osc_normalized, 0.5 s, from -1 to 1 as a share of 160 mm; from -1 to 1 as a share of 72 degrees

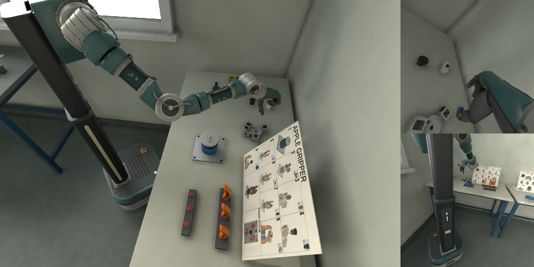R 656 -467 924, 15 -26 -95, 99 12 12, 40, tips 15 9 125, 16 84 126, 6 44 75, -10 40 66, -21 39 60. Base. Camera 26 -913 1653, 31 52 -79, 86 -52 -1

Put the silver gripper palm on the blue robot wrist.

[0.016, -0.219, -0.107, 0.186, 0.051, -0.197, 0.16, 0.000, 0.000, 0.000, 0.000, 0.000, 0.000, 0.000, 0.000, 0.000, 0.000, 0.000, 0.000, 0.000, 0.000, 0.000, 0.000, 0.000, 0.000]
